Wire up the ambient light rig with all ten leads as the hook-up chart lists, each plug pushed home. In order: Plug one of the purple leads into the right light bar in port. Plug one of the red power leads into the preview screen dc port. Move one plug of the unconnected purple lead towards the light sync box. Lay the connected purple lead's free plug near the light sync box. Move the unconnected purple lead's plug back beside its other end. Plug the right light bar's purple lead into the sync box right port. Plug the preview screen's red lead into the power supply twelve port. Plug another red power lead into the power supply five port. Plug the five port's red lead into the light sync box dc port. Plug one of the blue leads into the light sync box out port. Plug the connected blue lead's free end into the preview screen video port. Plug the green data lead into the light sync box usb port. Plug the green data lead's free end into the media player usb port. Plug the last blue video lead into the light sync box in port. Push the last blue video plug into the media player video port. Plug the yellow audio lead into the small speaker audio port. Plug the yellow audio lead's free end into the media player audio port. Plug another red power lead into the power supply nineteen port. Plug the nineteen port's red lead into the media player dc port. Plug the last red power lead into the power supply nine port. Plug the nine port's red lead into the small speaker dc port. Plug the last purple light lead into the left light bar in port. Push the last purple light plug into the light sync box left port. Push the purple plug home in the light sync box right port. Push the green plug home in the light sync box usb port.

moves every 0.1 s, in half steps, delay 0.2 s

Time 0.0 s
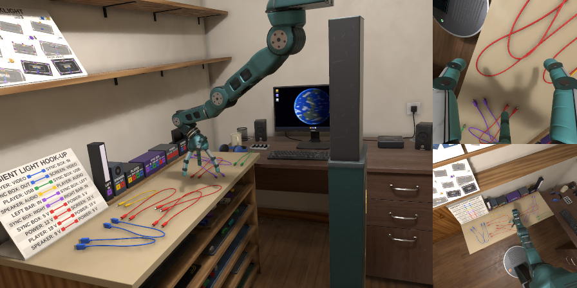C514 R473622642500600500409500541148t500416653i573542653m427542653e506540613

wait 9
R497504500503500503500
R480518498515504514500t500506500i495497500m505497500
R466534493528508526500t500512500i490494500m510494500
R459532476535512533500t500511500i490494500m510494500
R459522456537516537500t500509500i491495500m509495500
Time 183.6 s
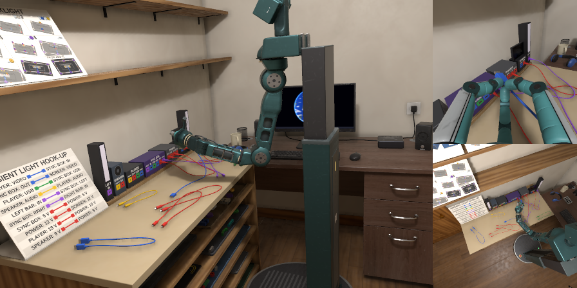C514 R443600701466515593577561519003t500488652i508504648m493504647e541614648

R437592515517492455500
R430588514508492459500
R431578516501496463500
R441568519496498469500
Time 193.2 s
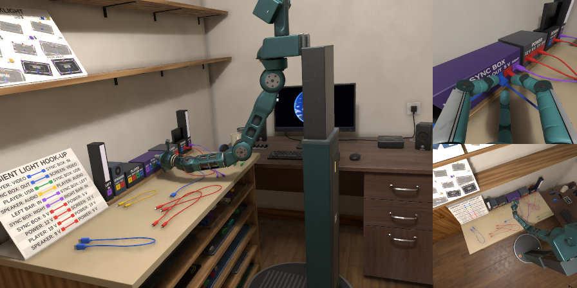C514 R420629707455532583576562518026t500479653i519511653m482511652e523608652

R510482480441504552500
R512480481440504551500
R513480482437502551500
R513480482438502549500
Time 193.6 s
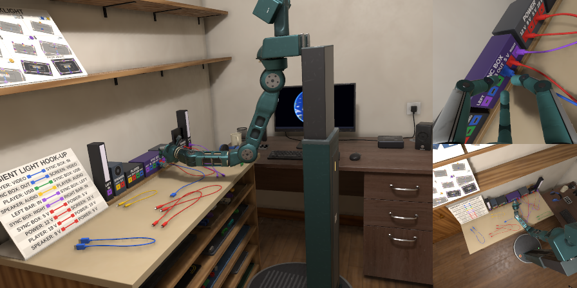C514 R421625702441545567546587482026t500479653i519511653m482511652e529610651

R512482481438502549500
R512486478437502548500
R510486477435502547500
R512486478434502545500
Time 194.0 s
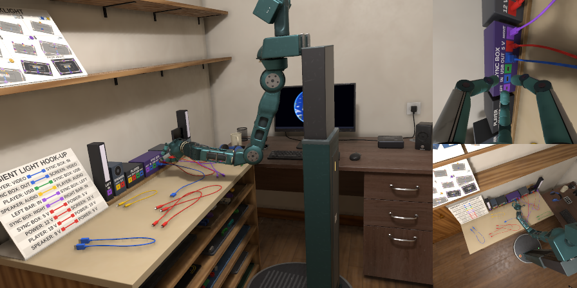C514 R424621697424546545513579440026t500479653i519511653m482511652e535612651

R512486478435504544500
R512488475434504542500
R510488474432504541500
R512488473431504540500
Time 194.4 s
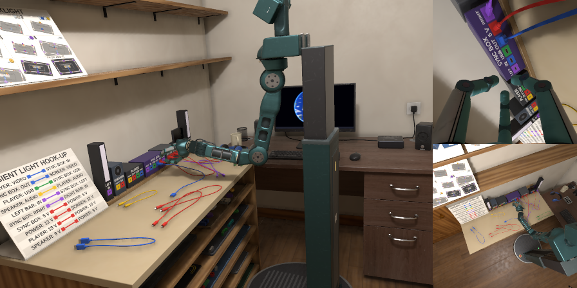C514 R426617692410535526490541409026t500479653i519511653m482511652e541614650

R513488471431504540500
R512490473431506537500
R509490473429506533500
R509490470428506531500
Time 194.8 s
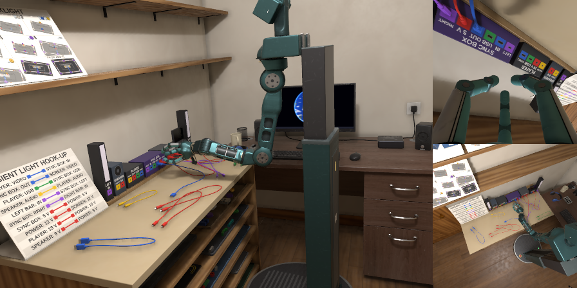C514 R428614686402516515482486403026t500479653i519511653m482511652e546615649

R512488470426508530500
R512490470425508529500
R512492470426508527500
R511490467426508524500
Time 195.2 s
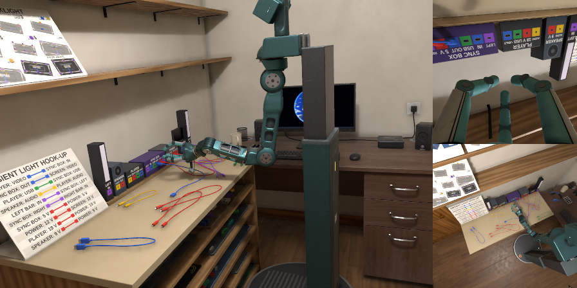C514 R430611679401500517487434426026t500479653i519511653m482511652e549615648

R511488467424508520500
R511490467423508516500
R511492467421508515500
R513494468421508512500
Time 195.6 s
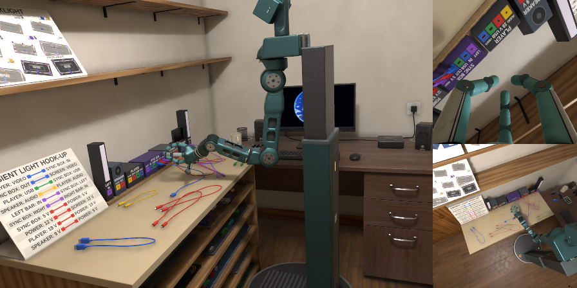C514 R433609673404494526499403474026t500479653i519511653m482511652e551616648

R513494468421508509500
R513492468421508503500
R511492467421508500500
R510492468421508498500
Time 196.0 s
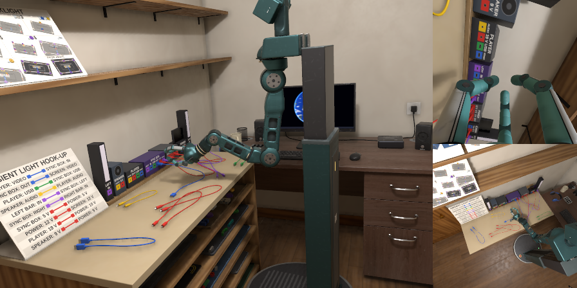C514 R436608666406504534508406533026t500479653i519511653m482511652e552616647

R510494468422506493500
R510494468422506488500
R510494468421504482500
R510496468424502476500
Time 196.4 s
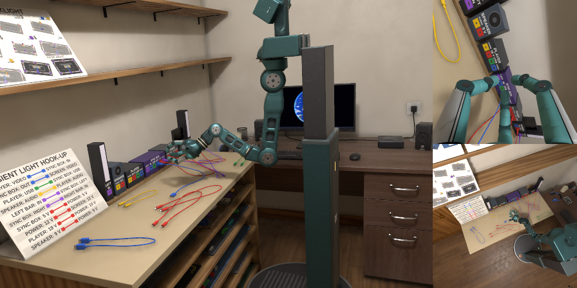C514 R439607658409526531510441580026t500479653i519511653m482511652e549616648

R509496470425500472500
R509498470428496466500
R509500473430494460500
R506502476434492453500
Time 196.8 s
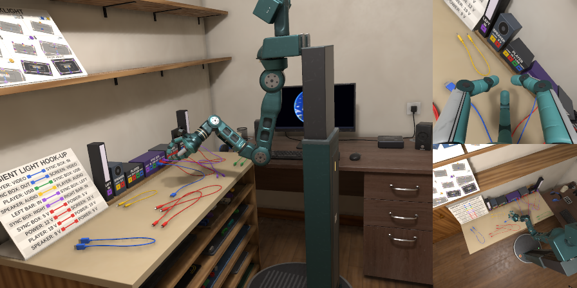C514 R441607651416554510507493599026t500479653i519511653m482511652e542614651

R503504479438488449500
R502506480444486446500
R501508482448484444500
R500506489467488462500
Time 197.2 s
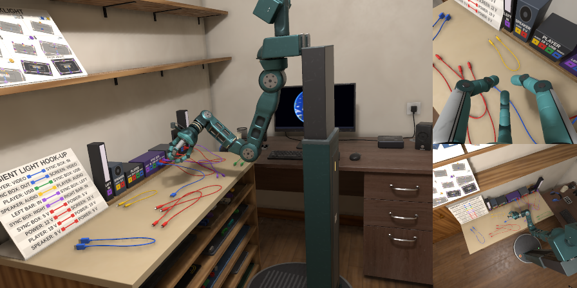C514 R443608644439575473507539592026t500479653i519511653m482511652e530610658

R500502497487496485500
hold
hold
hold
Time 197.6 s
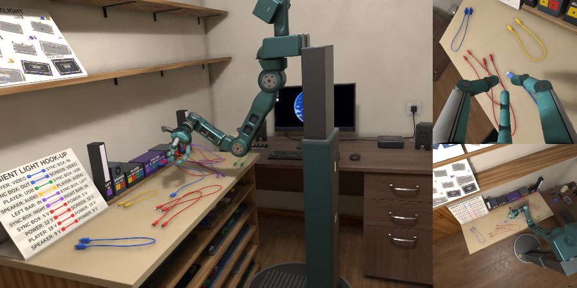C514 R444609641464578449514558580026t500479653i519511653m482511652e521605663

R500508500e500508500
R500524500e500524500
R500538500e500538500
R500544500e500542500
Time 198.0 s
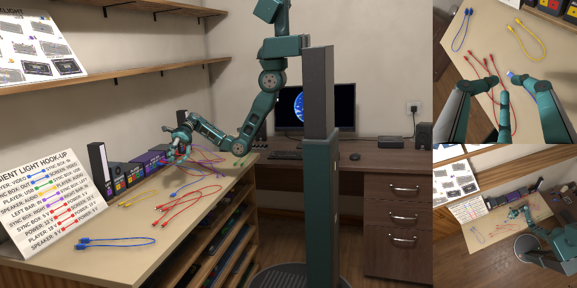C514 R444610641464578449514558580026t500479653i519511653m482511652e521606663

R500538500e497540500
R500526500e497528500
hold
hold
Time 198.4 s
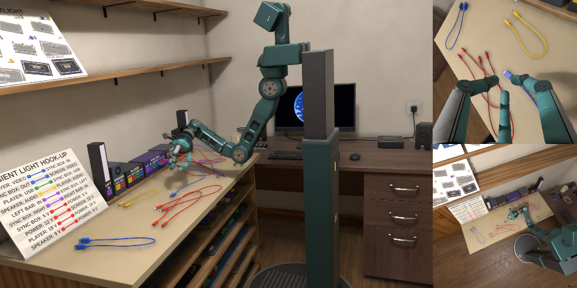C514 R444618641464578449514558580026t500479653i519511653m482511652e522615663

hold
hold
hold
R499528501495500487500
